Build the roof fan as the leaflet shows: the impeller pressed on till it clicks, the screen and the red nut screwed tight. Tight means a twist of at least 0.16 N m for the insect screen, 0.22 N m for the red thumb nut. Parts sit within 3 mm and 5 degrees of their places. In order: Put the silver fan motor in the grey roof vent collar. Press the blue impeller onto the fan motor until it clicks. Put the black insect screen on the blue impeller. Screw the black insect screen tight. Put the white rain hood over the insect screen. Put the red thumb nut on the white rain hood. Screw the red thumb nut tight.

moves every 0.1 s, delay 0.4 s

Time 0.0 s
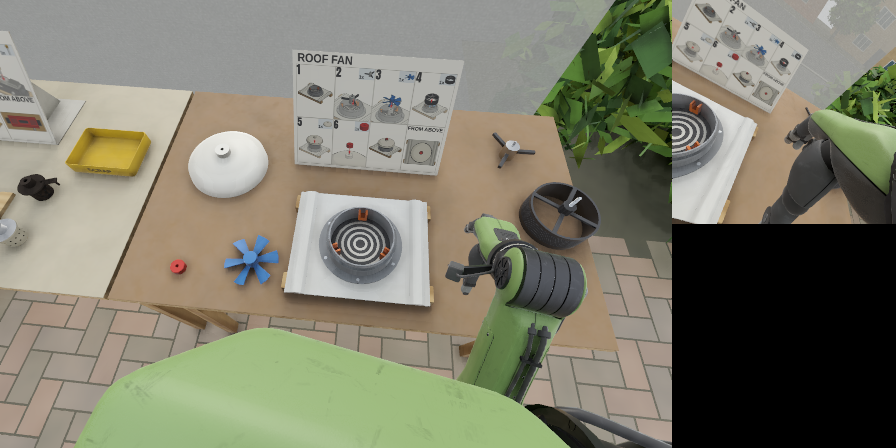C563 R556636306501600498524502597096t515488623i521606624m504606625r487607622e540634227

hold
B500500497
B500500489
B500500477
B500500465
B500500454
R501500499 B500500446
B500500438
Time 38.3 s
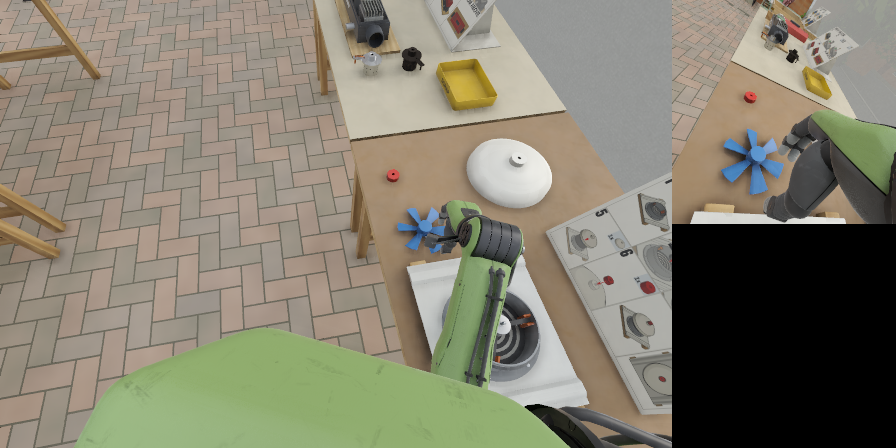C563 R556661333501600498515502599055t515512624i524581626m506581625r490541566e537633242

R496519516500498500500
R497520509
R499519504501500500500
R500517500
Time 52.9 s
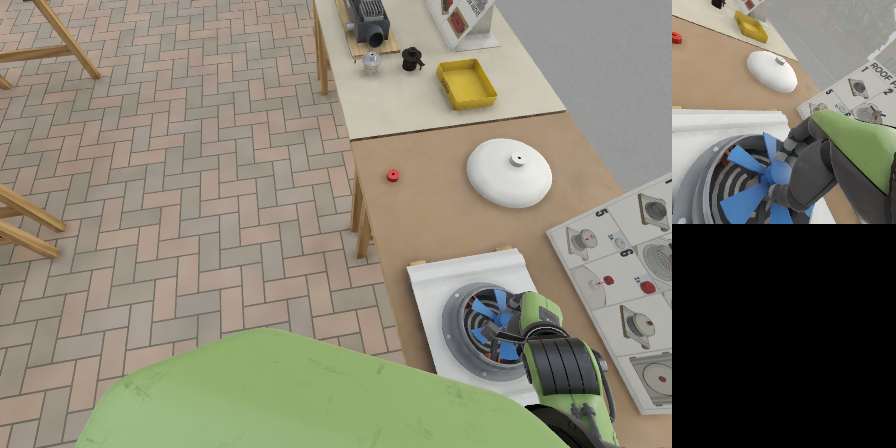C563 R581661283500600498557502582026t515526624i524567625m506567626r490544555e572616189

R499502500t503525492m499488495
R499502500
R500502499
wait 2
R500501500
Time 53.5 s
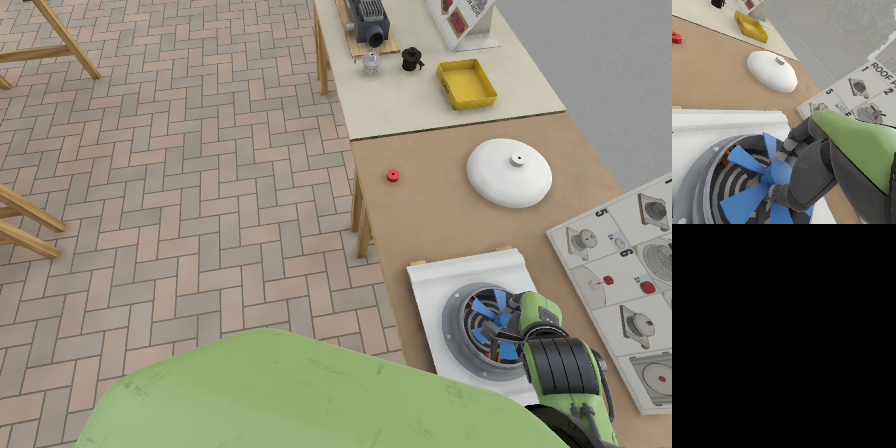C563 R581662283500600498557502582026t515526624i524566625m506567626r490544555e571616189

hold
Rt501519495i499491498m500491497
Rt500507499i499497499m500497499
Rt500499500i500501500m500501500
Rt500498500i500502500m500502500
Rt500497500i500503500m500503500
Rt500496500i500504500m500504500
Rt500489500i500512500m500512500r500498504
Rt500491500i500510500r500499505
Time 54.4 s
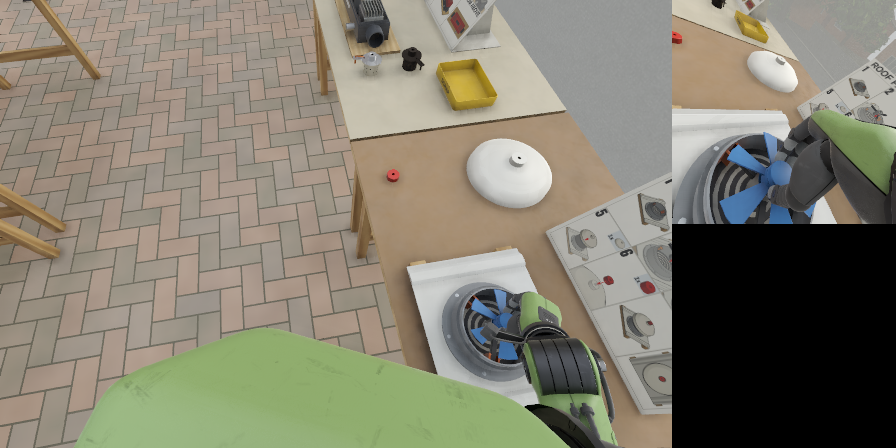C563 R581662283500600498557502582030t515523624i524568625m506568625r490544555e571616189

Rt500494500r500499505
Rm501505500r500499506
hold
Rr500499504
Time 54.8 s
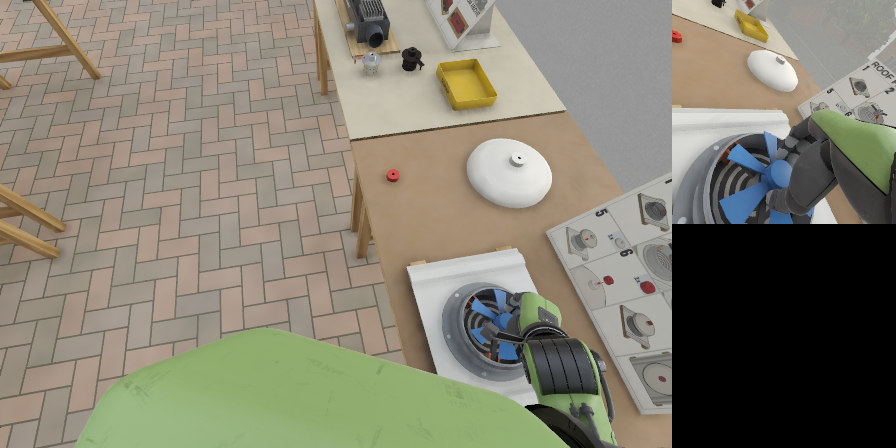C563 R581662283500600498557502582048t515515624i524578626m506577625r490542559e571616189

Rr500499502
R499495500500501500500
R499489500500502500500
R500484500500503500500m500499500
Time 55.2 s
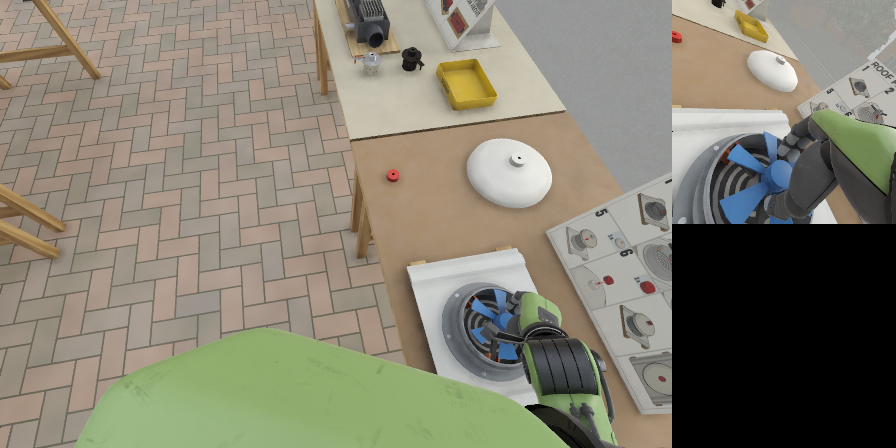C563 R581662283500600498557502582052t515513624i524580625m506581625r490541565e571616189

R500482500500504500500
R500483500500504500500
R500487500500504500500m500499500
R500493500
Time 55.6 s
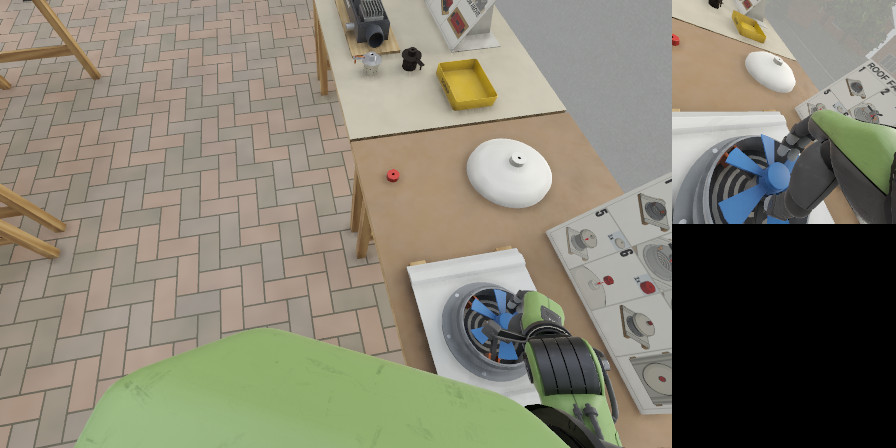C563 R581658283500600498559502581053t515513624i524580625m507582625r490540566e573615189

hold
hold
hold
B500500498
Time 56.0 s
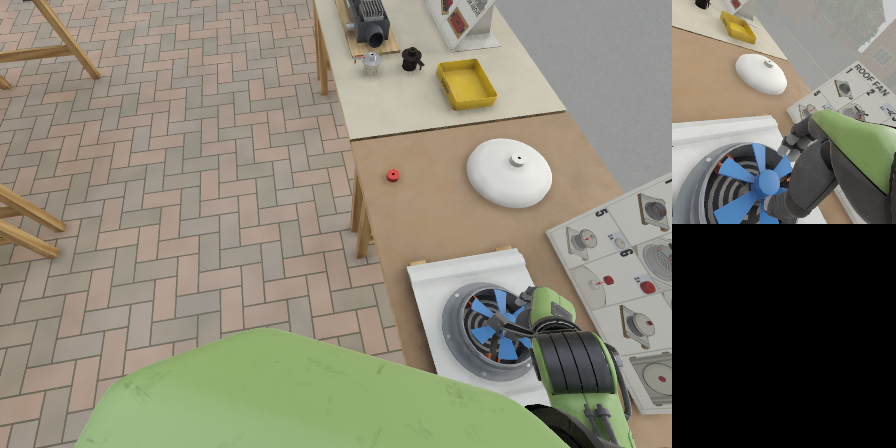C563 R581652283499600498563502578052t515513624i524580625m507581625r490540566e575615191

B500500492
B500500482
B500500472
R501500499 B500500463
B500500454
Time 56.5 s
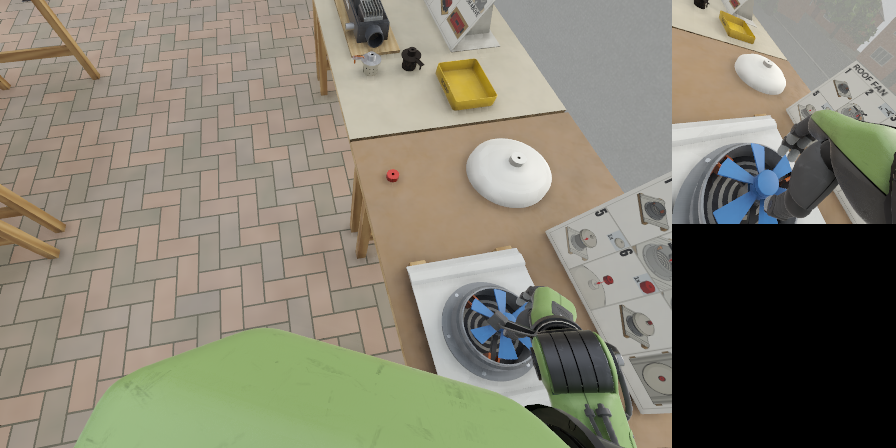C563 R581652283500600498563502578052t515513624i524580625m507581625r490540566e575615191

R500500499 B500500446
B500500439
B500500434
B500500429
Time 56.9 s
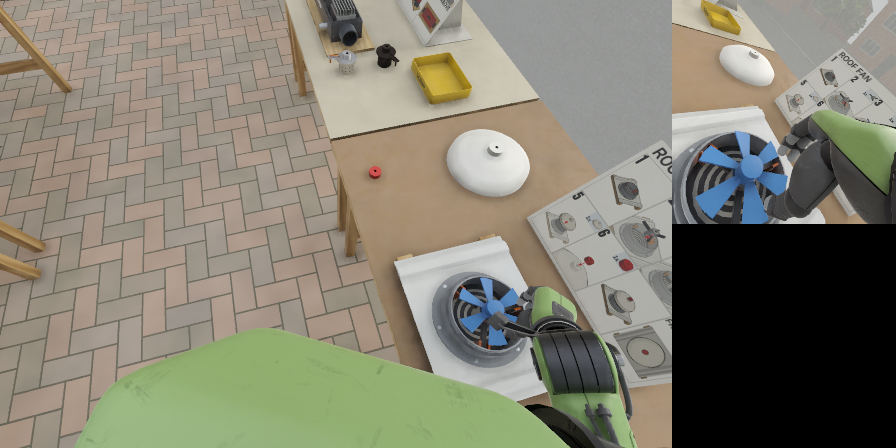C563 R581652283500600498563502578052t515513624i524580625m507581625r490540566e575615191

B500500424
R500500500500501500500 B500500420
B500500419
B500500418
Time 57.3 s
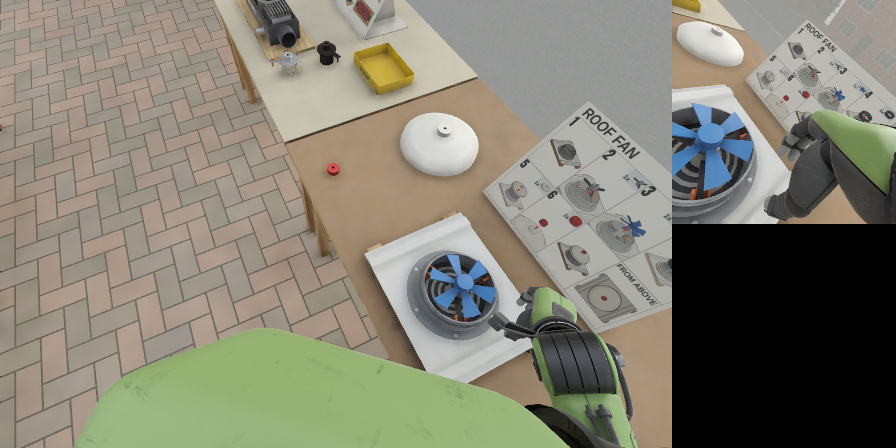C563 R581652283500600498563502578052t515513624i524580625m507581625r490540566e575615191

B500500418
B500500418
B500500421
B500500425
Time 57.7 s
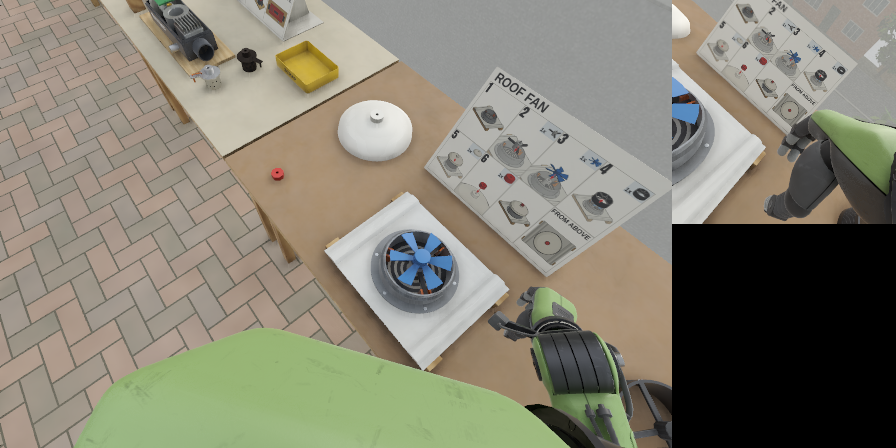C563 R581652283499600498564502577052t515513624i524580625m507581625r490540566e575615191

B500500430
B500500436
B500500442
B500500450
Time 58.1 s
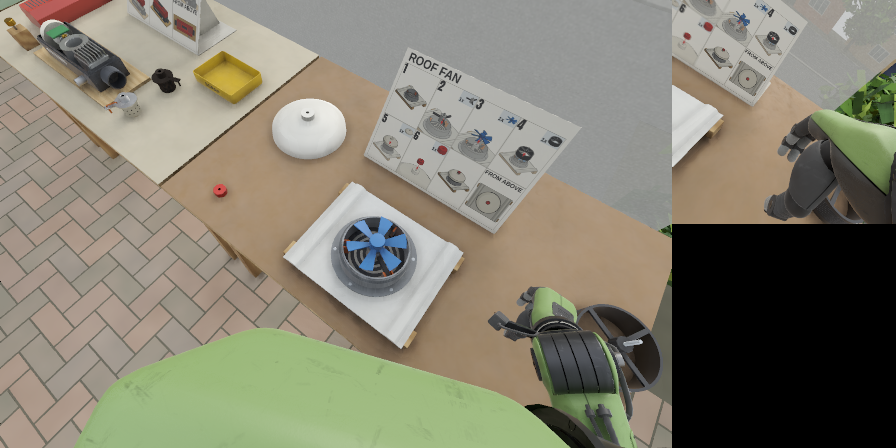C563 R581652283499600498564502577052t515513624i524580625m507581625r490540566e575615191

B500500458
B500500467
B500500476
B500500485
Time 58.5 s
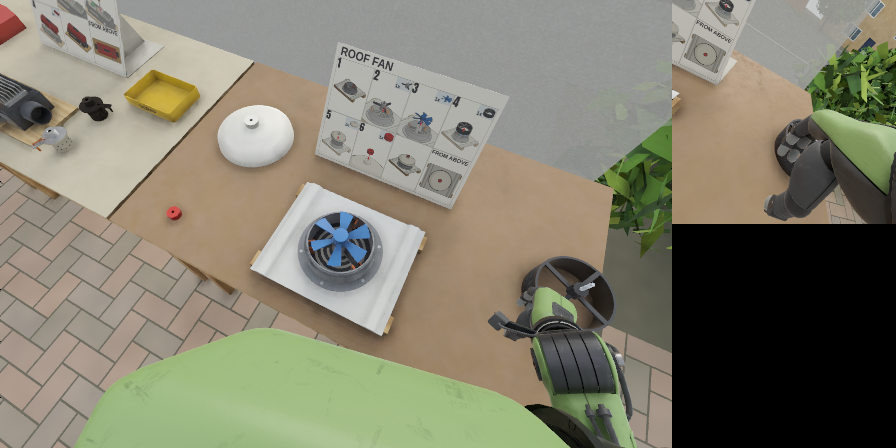C563 R581652283499600498564502577052t515513624i524580625m507581625r490540566e575615191

R499500501
hold
hold
hold
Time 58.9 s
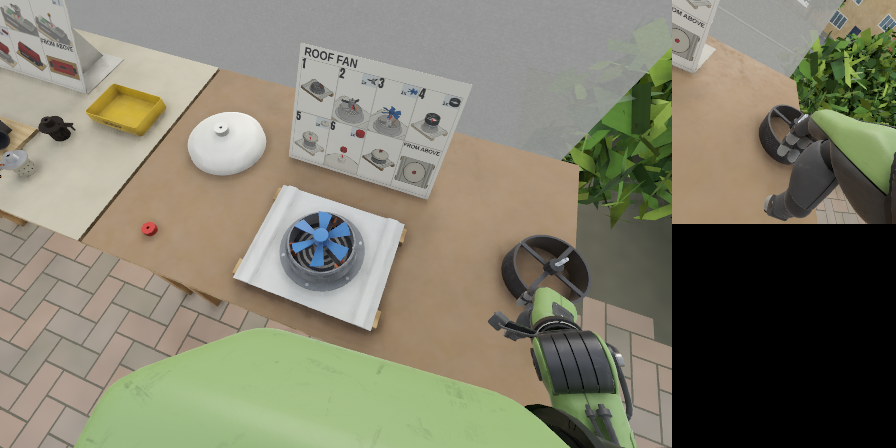C563 R581652283499600498564502577052t515513624i524580625m507581625r490540566e575615191

R500500500500500500500
Rt500499500i499502500m500499500
Rt500493501i498509501m499488495
Rt500484501i495517501m498473479
Rt500480500i494521499m499468461
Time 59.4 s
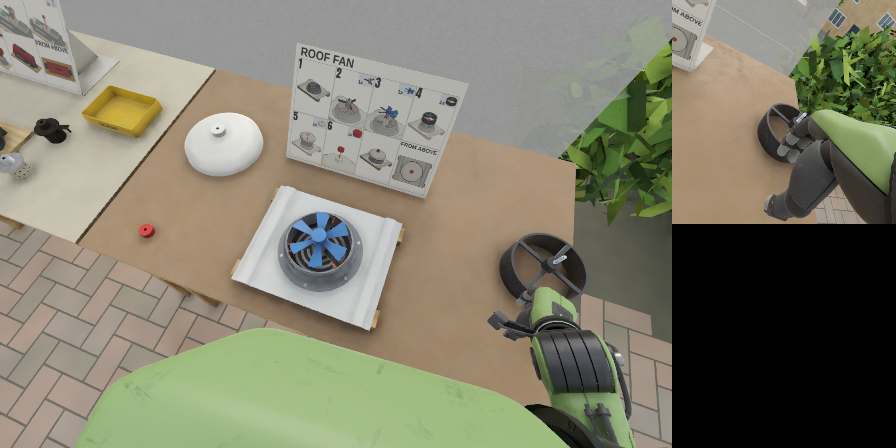C563 R581652283499600498564502577052t515513624i524580625m507581625r490540566e575615191

Rt500482498i494514498m501476460
Ri495508497m501490472
Rm501497487
Ri499502499m500500494
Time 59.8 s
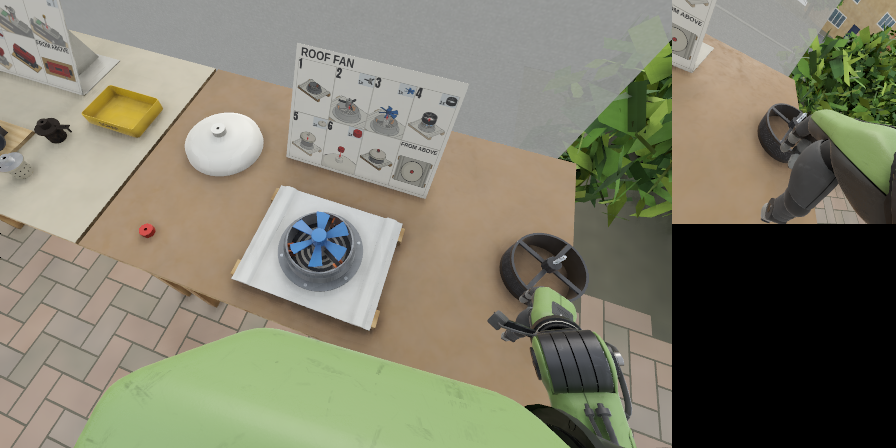C563 R581652283499600498564502577062t515498626i520597626m505553604r490540566e575615191

hold
Rm500500499
hold
hold
